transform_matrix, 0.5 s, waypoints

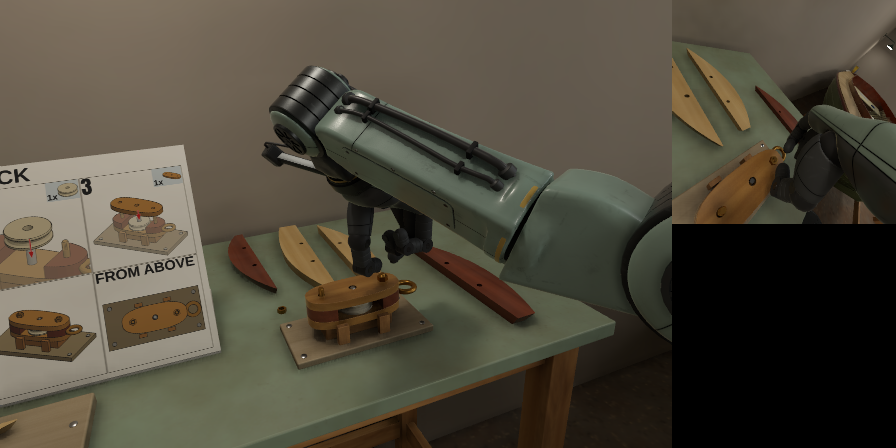R 570 -304 93, 0 0 -100, -44 -90 0, 9, tips 22 36 129, 23 77 131, 8 52 89, -13 49 80. Base. Camera 416 232 378, 36 -86 -36, -93 -36 -6
matrix: 0.898 -0.440 -0.002 0.570 -0.440 -0.898 -0.002 -0.304 -0.001 0.003 -1.000 0.093; gripper: 0.009; thumb: 0.022 0.036 0.129; index: 0.023 0.077 0.131; middle: 0.008 0.052 0.089; ring: -0.013 0.049 0.080
base: 0.000 0.000 0.000

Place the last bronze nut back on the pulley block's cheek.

matrix: 1.000 0.014 0.002 0.620 0.014 -1.000 -0.002 -0.305 0.002 0.002 -1.000 0.094; thumb: 0.022 0.035 0.129; index: 0.023 0.076 0.131
